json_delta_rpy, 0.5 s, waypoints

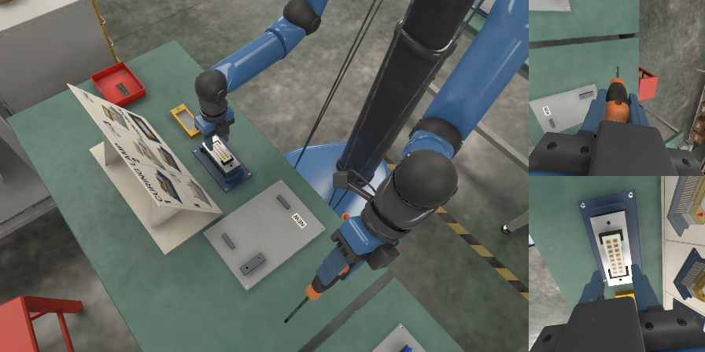R 520 -168 924, 0 0 -100, 100 -4 0, 42. L 628 320 1209, 50 0 -87, 83 -29 47, 31. Base. Camera 844 347 1824, -35 -34 -88, -76 65 5

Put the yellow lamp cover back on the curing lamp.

{"right": {"position": {"x": -2.0, "y": -59.7, "z": -1.5}, "rotation": {"roll": 0.1, "pitch": 0.1, "yaw": 0.0}, "grip": 0.60}, "left": {"position": {"x": 0.0, "y": -0.2, "z": 0.3}, "rotation": {"roll": 0.0, "pitch": -0.1, "yaw": 0.0}, "grip": 0.00}, "base": {"forward": 0.1, "left": -0.1, "turn_left": 0.0}}
